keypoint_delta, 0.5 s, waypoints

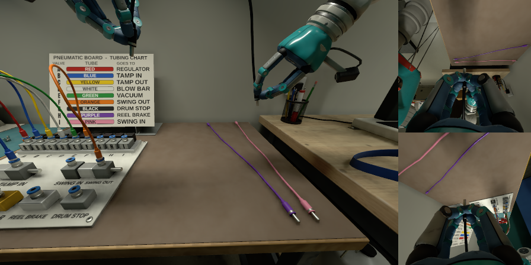R 145 47 314, -51 83 24, -83 -40 -39, 5, tips 0 -5 122, 6 0 122, 0 13 122, -13 0 122. L -112 -49 242, 49 87 0, -62 35 71, 5, tips 0 5 122, 5 0 123, 0 -13 121, -13 0 121. Base. Head 0 25. Camera 250, 0 42 91, 100 0 0

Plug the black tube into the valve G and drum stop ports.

R499501501496498498504502501t500508495i484500490m500488494r513500493 L500500501503499496497502503t500486491i478500484m500518489r519500489 B469483658
